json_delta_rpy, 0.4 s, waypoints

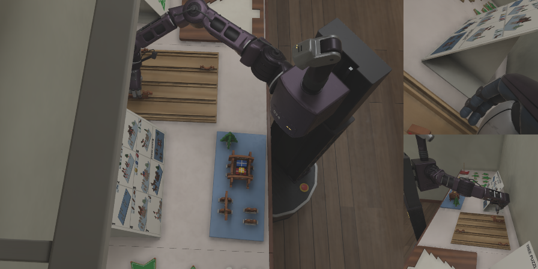R 425 -473 105, -1 1 -100, 67 74 1, 19, tips 12 24 105, 20 56 106, 6 55 105, -8 34 56, -18 33 50. Base. Camera 668 256 1485, -22 -29 -93, -80 60 0

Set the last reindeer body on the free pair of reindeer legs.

{"arm": {"position": {"x": 0.7, "y": -22.1, "z": -46.5}, "rotation": {"roll": -0.9, "pitch": -0.3, "yaw": 4.1}, "thumb": {"thumb_x": 0.0, "thumb_y": 0.1, "thumb_z": 0.0}, "index": {"index_x": 0.0, "index_y": 0.2, "index_z": 0.0}, "middle": {"middle_x": 0.2, "middle_y": 0.8, "middle_z": -0.1}, "little": {"little_x": 0.2, "little_y": 0.0, "little_z": 0.1}}, "base": {"forward": 0.0, "left": 0.1, "turn_left": 0.0}}
